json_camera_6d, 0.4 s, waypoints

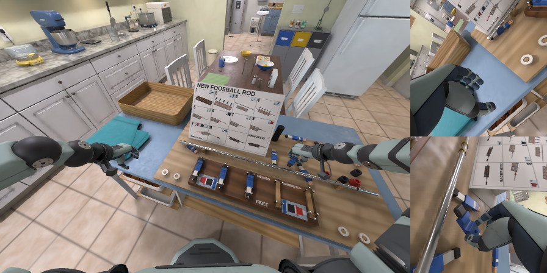R 410 102 628, 19 54 82, -66 -55 51, 10, tips 13 23 104, 13 54 105, 6 37 55, -8 34 50. L -297 102 549, 0 68 73, -33 69 -65, 38, tips 12 -14 104, 18 -65 105, 3 -65 105, -10 -65 102. Base. Camera 1412, 0 -68 -73
{"right": {"position": [0.410, 0.102, 0.628], "rotation": [-0.723, 0.643, -0.252, -0.663, -0.545, 0.513], "gripper": 0.010, "thumb": [0.013, 0.023, 0.104], "index": [0.013, 0.054, 0.105], "middle": [0.006, 0.037, 0.055], "ring": [-0.008, 0.034, 0.050]}, "left": {"position": [-0.297, 0.102, 0.549], "rotation": [0.946, 0.238, -0.221, -0.325, 0.689, -0.647], "gripper": 0.038, "thumb": [0.012, -0.014, 0.104], "index": [0.018, -0.065, 0.105], "middle": [0.003, -0.065, 0.105], "ring": [-0.010, -0.065, 0.102]}, "base": [0.000, 0.000, 0.000]}

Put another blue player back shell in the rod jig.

{"right": {"position": [0.405, 0.119, 0.581], "rotation": [-0.964, 0.237, 0.117, -0.095, -0.723, 0.684], "gripper": 0.000, "thumb": [0.014, 0.037, 0.100], "index": [0.015, 0.039, 0.100], "middle": [0.006, 0.038, 0.053], "ring": [-0.008, 0.035, 0.048]}, "left": {"position": [-0.297, 0.102, 0.550], "rotation": [0.946, 0.238, -0.221, -0.325, 0.689, -0.647], "gripper": 0.039, "thumb": [0.012, -0.014, 0.105], "index": [0.018, -0.065, 0.105], "middle": [0.003, -0.065, 0.105], "ring": [-0.010, -0.065, 0.102]}, "base": [0.000, 0.000, 0.000]}
